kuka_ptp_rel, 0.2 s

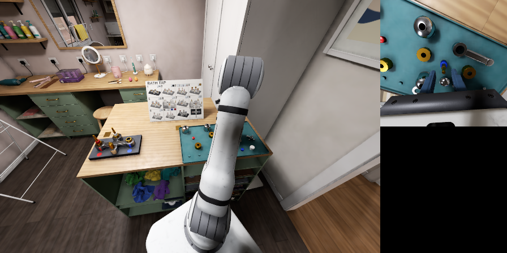R joints 48 28 103 0 50 -52, 409 -389 89, -1 1 -100, 7 -100 -1, 36. Torso joints 480. Base. Head -31 43. Camera -6 108 657, 63 -38 -68, -51 -86 0

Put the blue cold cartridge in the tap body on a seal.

PTP_REL {A1 -0.01, A2 2.14, A3 1.22, A4 -0.01, A5 -3.41, A6 0.02}
